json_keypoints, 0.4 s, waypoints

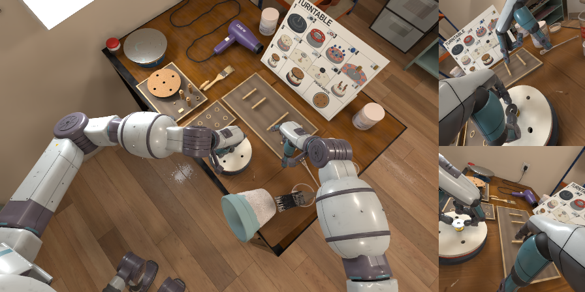R 849 -210 854, -12 13 -98, 74 68 0, 85, tips 21 -14 152, 21 130 153, 9 54 93. L 760 -56 826, 0 0 -100, -94 35 0, 13, tips 24 -34 134, 26 -79 135, 8 -55 84. Base. Camera 481 -184 1695, 29 18 -94, 51 -86 -1
{"right": {"points": [863.3, -225.1, 972.2, 810.4, -245.6, 854.1, 887.7, -174.6, 853.8], "thumb": [21.4, -13.6, 151.9], "index": [21.4, 129.6, 152.7], "middle": [8.9, 53.9, 92.7]}, "left": {"points": [759.9, -55.9, 946.1, 744.5, -50.0, 826.1, 775.2, -61.3, 826.1], "thumb": [24.4, -34.1, 133.7], "index": [26.0, -79.4, 135.2], "middle": [8.4, -54.9, 84.4]}, "base": [0.0, 0.0, 0.000]}

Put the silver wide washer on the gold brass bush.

{"right": {"points": [863.3, -225.2, 972.2, 810.4, -245.7, 854.1, 887.7, -174.7, 853.8], "thumb": [21.5, -13.2, 152.5], "index": [21.4, 129.8, 152.6], "middle": [8.9, 53.9, 92.8]}, "left": {"points": [760.1, -54.9, 943.2, 746.4, -49.6, 823.3, 773.7, -59.7, 823.2], "thumb": [24.3, -36.9, 132.1], "index": [25.9, -76.4, 133.8], "middle": [8.5, -54.9, 84.5]}, "base": [0.0, 0.1, 0.000]}
